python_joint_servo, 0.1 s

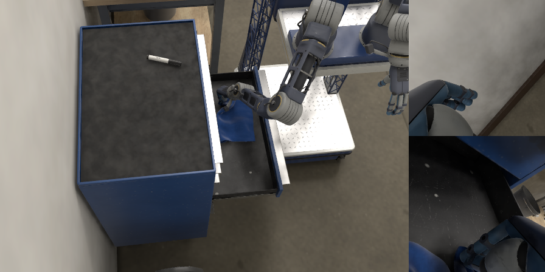R joints 28 110 -36 109 -11 -20 135, 178 -464 16, 0 0 -100, -83 -56 0, 0, tips 11 39 103, 18 37 104, 5 43 107, -11 38 102. L joints -33 3 0 108 -29 41 50, 617 -73 663, 0 0 -100, -100 0 0, 81, tips 13 10 103, 18 -89 104, 3 -89 105, -11 -90 102. Torso joints 605. Camera 1254 -731 1745, -46 8 -88, 12 99 3
right.servo_j([0.482, 1.927, -0.622, 1.910, -0.198, -0.358, 2.362])
right.gripper.move(0.000)
right.move_thumb(0.011, 0.039, 0.103)
right.move_index(0.018, 0.037, 0.104)
right.move_middle(0.005, 0.043, 0.107)
right.move_ring(-0.011, 0.038, 0.102)
left.servo_j([-0.570, 0.047, -0.008, 1.887, -0.515, 0.708, 0.872])
left.gripper.move(0.081)
left.move_thumb(0.013, 0.010, 0.103)
left.move_index(0.018, -0.089, 0.104)
left.move_middle(0.003, -0.089, 0.105)
left.move_ring(-0.011, -0.090, 0.102)
torso.move(0.605)

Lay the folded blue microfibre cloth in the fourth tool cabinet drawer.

right.servo_j([0.549, 1.919, -0.627, 1.891, -0.212, -0.338, 2.360])
right.move_thumb(0.015, 0.056, 0.095)
right.move_index(0.016, 0.028, 0.099)
right.move_middle(0.004, 0.034, 0.101)
right.move_ring(-0.011, 0.039, 0.102)
